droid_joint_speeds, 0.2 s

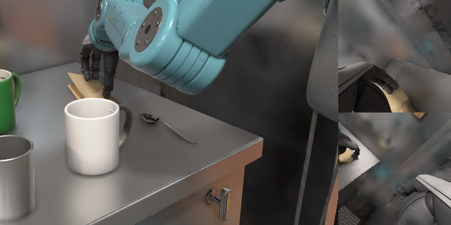R joints 20 -5 -27 130 -14 -115 18, 398 -97 216, 0 0 -100, 100 0 0, 96, tips 15 -12 123, 21 106 124, 4 106 125. L joints 33 17 -37 73 18 -44 17, 585 140 32, 17 -5 -98, -94 27 -18, 58, tips 15 -11 124, 21 -83 125, 4 -84 125. Torso joints 465. Camera -209 740 400, 65 -65 -40, -70 -71 2

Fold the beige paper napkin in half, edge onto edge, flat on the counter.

[0.00, 0.00, -0.01, 0.01, -0.01, -0.01, 0.00, 0.00, 0.000, 0.000, 0.000, 0.000, 0.000, 0.000, 0.000, 0.000, 0.000, 0.03, -0.02, -0.01, -0.04, 0.01, -0.03, -0.02, 0.40, 0.000, 0.000, 0.000, 0.000, 0.000, 0.000, 0.000, 0.000, 0.000, 0.000]
